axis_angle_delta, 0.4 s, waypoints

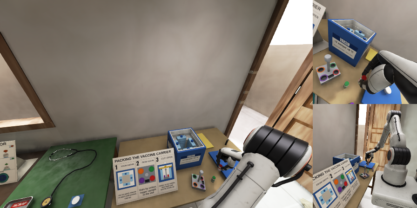R 329 -457 147, 1 16 -99, 100 -1 1, 5, tips 21 47 176, 22 83 178, 9 64 89, -14 61 80, -31 60 72. Base. Camera 27 127 900, 84 -26 -47, -30 -96 0

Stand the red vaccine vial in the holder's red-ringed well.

position: 0.9 9.5 0.3; rotation: 0.57 0.71 0.42 1.0; gripper: 0.0; thumb: 0.2 1.0 -0.3; index: 0.1 -0.9 -0.3; middle: 0.0 -0.1 0.0; ring: 0.0 0.0 0.0; little: 0.1 0.0 0.0
base: 0.0 0.0 0.0
